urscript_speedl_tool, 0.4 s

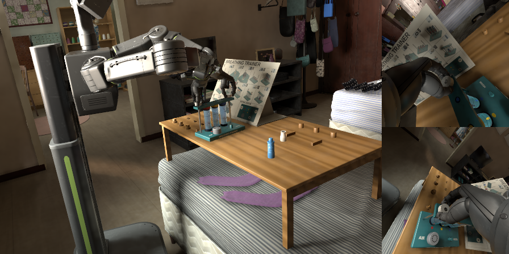R -6 323 1291, -1 100 0, -23 0 97, 20, tips 15 26 104, 18 57 106, 4 60 105, -11 54 103, -23 56 92. L 134 324 1387, 0 100 0, -84 0 -55, 21, tips 12 -24 104, 20 -58 105, 6 -59 105, -8 -33 52, -17 -33 47. Base. Camera 698, -3 31 95, 99 10 0

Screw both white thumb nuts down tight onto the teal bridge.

speedl(in_tool([0.001, -0.002, 0.001, 0.05, 0.02, 1.36]), a=5) # right
rq_move(241) # right
set_thumb([0.000, 0.008, -0.005]) # right
set_index([-0.001, -0.004, -0.003]) # right
set_middle([0.000, -0.003, -0.001]) # right
set_ring([0.000, 0.000, 0.000]) # right
set_little([0.000, 0.000, 0.000]) # right
speedl(in_tool([0.000, 0.001, 0.000, 0.00, 0.02, 1.37]), a=5) # left
rq_move(237) # left
set_thumb([0.000, -0.007, -0.002]) # left
set_index([0.000, 0.006, -0.003]) # left
set_middle([-0.002, 0.003, -0.003]) # left
set_ring([0.000, -0.002, -0.006]) # left
set_little([-0.002, -0.003, -0.009]) # left
set_base([0.000, 0.000, 0.000])
